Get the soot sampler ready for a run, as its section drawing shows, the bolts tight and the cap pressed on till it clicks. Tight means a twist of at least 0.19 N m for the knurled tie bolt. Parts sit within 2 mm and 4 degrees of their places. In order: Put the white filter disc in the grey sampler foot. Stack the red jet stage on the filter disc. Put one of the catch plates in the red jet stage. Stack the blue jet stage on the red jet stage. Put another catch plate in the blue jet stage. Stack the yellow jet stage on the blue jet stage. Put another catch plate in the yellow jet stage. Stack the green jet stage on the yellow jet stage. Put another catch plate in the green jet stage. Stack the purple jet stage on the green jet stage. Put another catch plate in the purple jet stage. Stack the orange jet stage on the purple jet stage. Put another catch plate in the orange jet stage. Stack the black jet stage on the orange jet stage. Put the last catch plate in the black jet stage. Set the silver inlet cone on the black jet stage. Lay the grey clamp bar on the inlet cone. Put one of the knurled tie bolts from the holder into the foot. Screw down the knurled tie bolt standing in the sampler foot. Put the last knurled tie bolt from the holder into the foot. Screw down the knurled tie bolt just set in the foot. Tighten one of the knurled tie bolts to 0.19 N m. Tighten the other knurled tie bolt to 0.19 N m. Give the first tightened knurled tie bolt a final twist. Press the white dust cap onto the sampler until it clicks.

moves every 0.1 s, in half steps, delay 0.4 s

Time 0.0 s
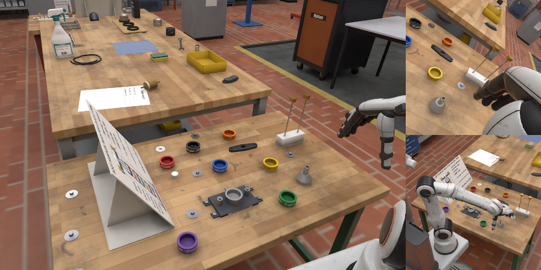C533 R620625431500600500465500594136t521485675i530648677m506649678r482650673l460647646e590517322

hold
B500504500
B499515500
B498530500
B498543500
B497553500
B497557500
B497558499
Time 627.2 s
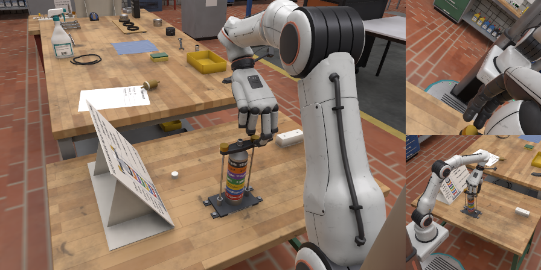C533 R542619438500600500538500408030t521541676i534592678m508592678r486557589l469556580e545532367

R502498499500484500500
R500498500500476500500
R499498498500470500500
R501498497500466500500
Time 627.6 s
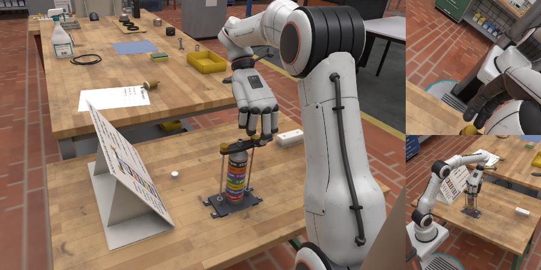C533 R542619438499600500539500408030t521541676i534592678m508592678r486557593l470556582e545532366

R501498497500466500500
R499498498502468499500
R499498498501468497500
R499498498499468498500
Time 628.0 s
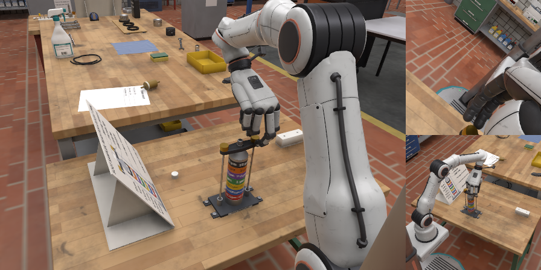C533 R542619438499600500556500417030t521541676i534592678m508592678r486557593l470556584e544531364

R499498498500468500500
R501498497500466500500
R501498497502470499500
R501498497502476499500
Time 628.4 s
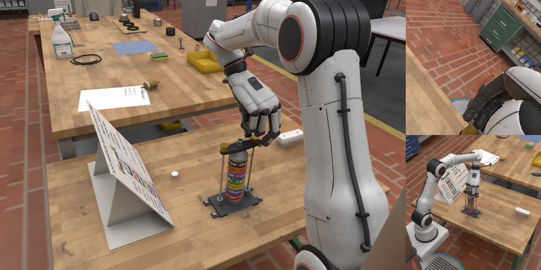C533 R541620438500600499575500434030t521541676i534592678m508592678r486557593l470556584e542528360

R501498497500484500500
R502498499500492500500
hold
hold
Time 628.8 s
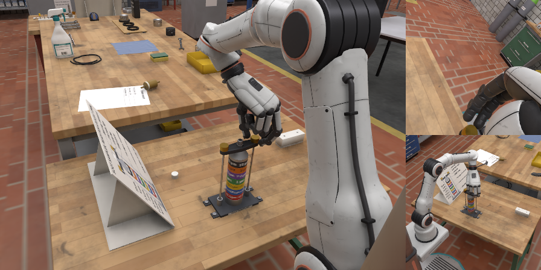C533 R541620438500600500588500453030t521541676i534592678m508592678r486557593l470556584e542526355

hold
Rt500504500i500496500m501496500
hold
Rm500495500
Rt500503500i500496500m500495500
Rt500503500m500495500
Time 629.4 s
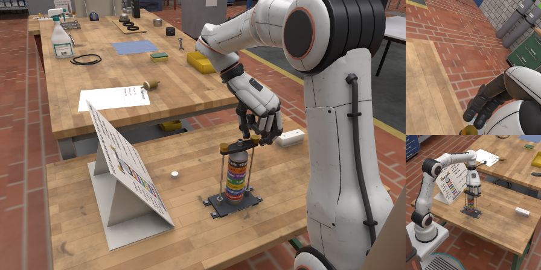C533 R541620438500600499591500458030t521541676i534592678m508592678r486557593l470556584e542525353

Rt500498500i500496500m500501500
R501498497500504500500i500496500
R502498499500510500500i500496500
R502500499500518500500i500496500
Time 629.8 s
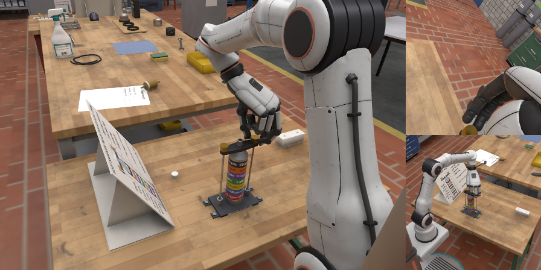C533 R541620438500600500591500458022t521544676i534588678m509587678r486557593l470556584e542525353

R502500499500524500500t501506499i499498499m500496499
R502500499501528502500t502517496i498494498m499491497r500500496l500500497
R501498497501528502500t503527492i497489496m499487495l501500496
R501498497500528500500t503525492i498489496r500500496l501501496
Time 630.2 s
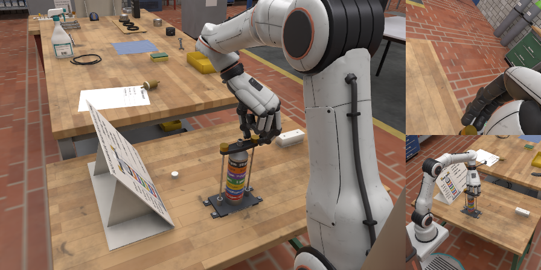C533 R541619438500600500589500455021t521543676i534583678m509588678r486557593l470556584e542525354

R503498496498528501500t503517495i499491497m500490496r500500496l501501496
R502498495498528501500t503519494m500488495r500500496
R502498495500528500500t504522493i498490497m500487495r500501496l500501497
R502498495500530500500t505525491i497489496m499486494r499501496l500501497
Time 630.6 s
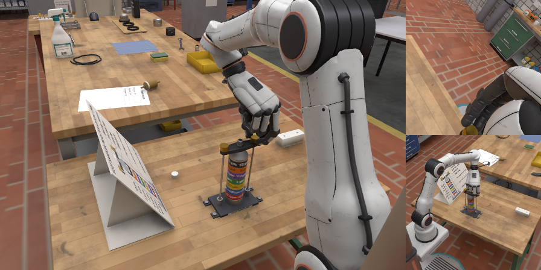C533 R541619438500600500579500438015t521547676i533581677m508587678r486557590l470556582e542527358

R503498496501530502500t505526491r499501496l500501497
R501500497501530502500t506526491m499486494r499501496l500501497
R500498496500528500500r500501497l500501497
R500498496498524501500
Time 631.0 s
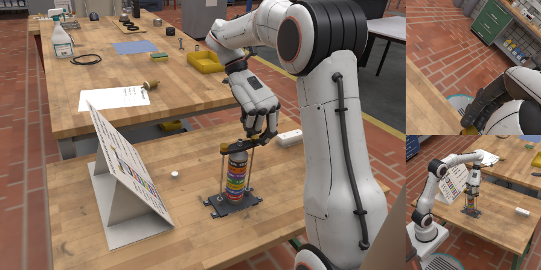C533 R542619438500600500564500423014t520547676i534580677m509586678r486557586l470557578e543530362

R501498497499518503500r500502498
R500498496501512502500
hold
hold
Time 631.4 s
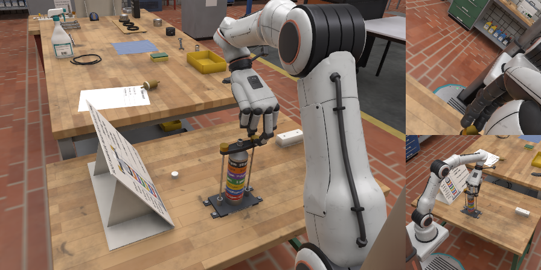C533 R542619438500600500546500411014t519547676i534580677m509586678r486559581l469559574e544532365

Rt506523492i498490496m499487494r500501499
Rt503511497i499496498m500494498
Rt500499500i500501500m500501500r500499500
Rt500499500r500499500
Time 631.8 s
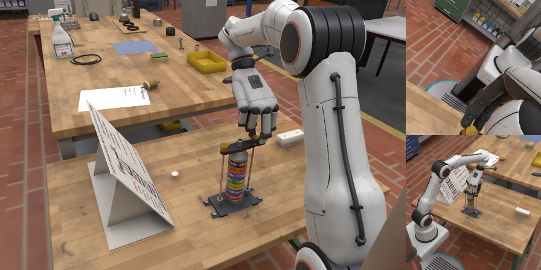C533 R542619438500600500538500408015t520547676i534580677m509587678r486561579l469559572e545532366

Rt500498500i500502500m500502500
R501500497t500498500i500502500m500502500
Rt500497500i500503500m500504500
Rt501495500i500510500r500499506l500500504
Rt501497500i499510500l500498504
Ri499506500r500498510l501497508
Rl500498505
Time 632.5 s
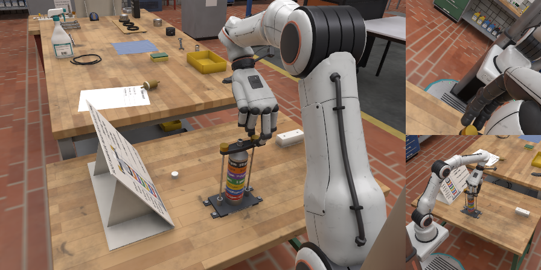C533 R542620438500600500538500407021t520544676i534583678m509589678r486560580l469559573e545532366

Rr500499507l500500504
Rr500500503l500500502
Rr500500503l501500502
Rl501500502
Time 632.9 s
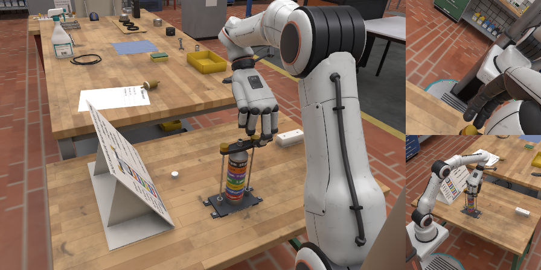C533 R542620438500600500538500407030t520540676i533593678m509592678r486558588l469556579e545532366

Rt501501501l501500502
R501498497500494500500l500499502
R501498497500488500500
R499498498500480500500
R500498500500472500500
R500498500500468500500
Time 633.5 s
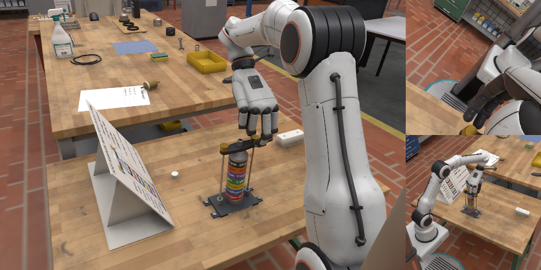C533 R542620438500600500538500407030t521540676i533592678m509592678r486557594l470556583e545532366

R499498498500468500500
R499498498500468500500
R501498497502468499500
R501498497502466499500
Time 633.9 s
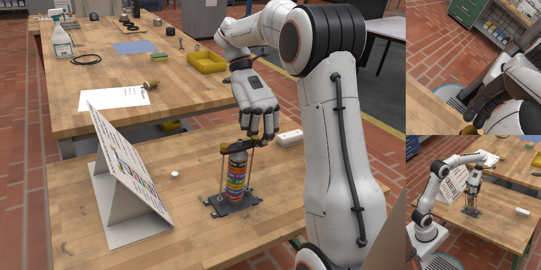C533 R542619438499600500551500414029t521541677i533592678m509592678r486557594l470555585e544531364

R499498498500468500500
R499498498499468498500
R502498499502468499500
R501498497502472499500
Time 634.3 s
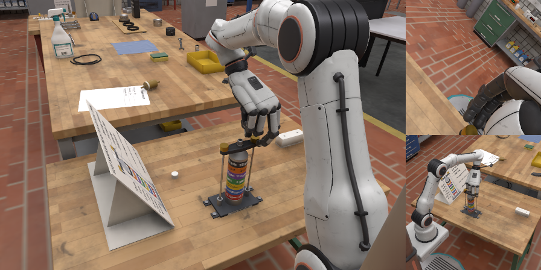C533 R542620438499600500571500429029t521541677i533592678m509592678r486557594l470555585e543529360

R501498497500480500500
R502498499500488500500
R502498499
hold
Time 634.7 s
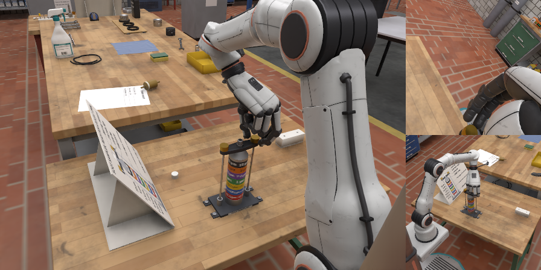C533 R541620438500600500586500449029t521541677i533592678m509592678r486557594l470555585e542526355

R501498497500500500500
Rt500503500m500498500
Rt500506500i500497501m500494500
Rt500506500
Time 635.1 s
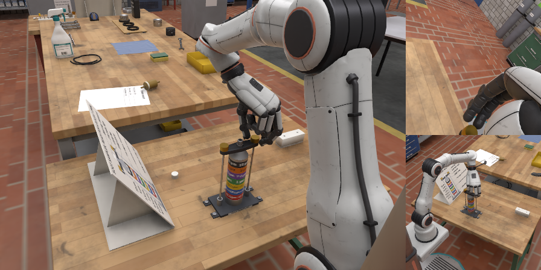C533 R541620438500600500591500458029t521541677i533592678m509592678r486557594l470555585e542525353

Rt500506499i500496500m500494499
Rt500501499i500494499m500499499
Ri500494499
R502498499i500495500
R502498499500504500500i500501500
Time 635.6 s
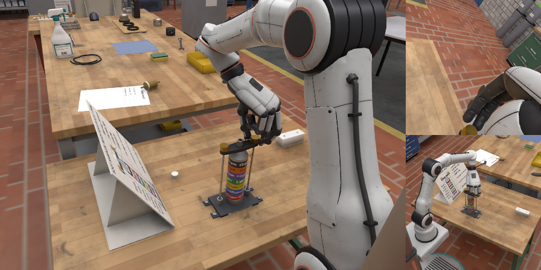C533 R541620438500600499591500458022t521545677i533590678m509588678r486557594l470555585e542525353

R502498499500510500500t501513497i499497499m499494498r500500498l501500498
R502498499500518500500t502522493i499492497m499490496r500500496l501501496
R502498499500524500500t503525492i498489496m499488495
R504498498500528500500t503526491i498489496m500488495r500500496l501501496
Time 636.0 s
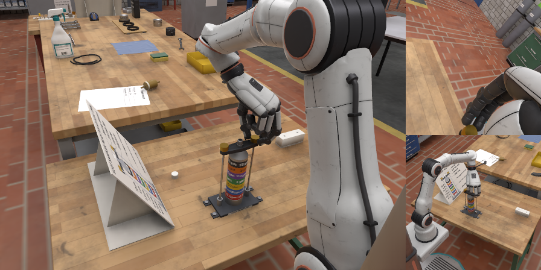C533 R541620438500600499591500458020t521545677i533584678m509587678r486557594l470555585e542525353

R503498496500528500500t504526491i498489496m500487495r500500496l501501497
R503498496500528500500r499500496l501501497
R503498496500530500500m499487494r499501496l500501497
R503498496501530502500t507527491r500501496l500500497
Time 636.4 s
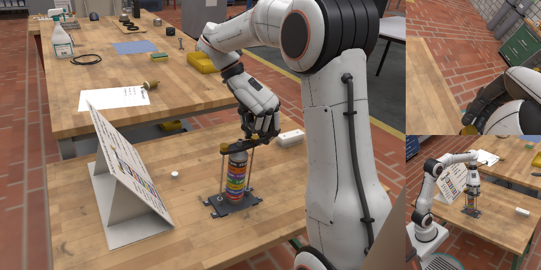C533 R541620438500600500585500447015t520548676i534583677m509586677r486557591l470556581e542526356

R503498496501528502500t508527491r500501496l500501497
R503498496500528500500
R503498496498530501500t509527490r499501497l500501497
R503498496498530501500
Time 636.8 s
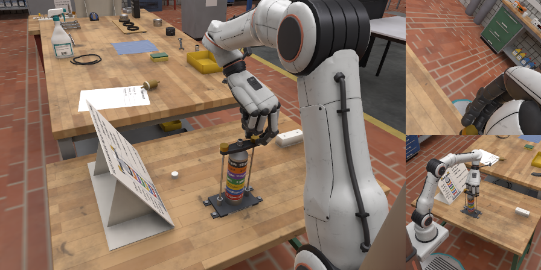C533 R541620438500600500572500431015t518548676i534582677m510587678r486557586l470557577e542529360

R503498496500530500500r500502498l500501498
R503498496501524502500
R503498496501518502500
R503498496500512500500t509527490m499486494r499502499
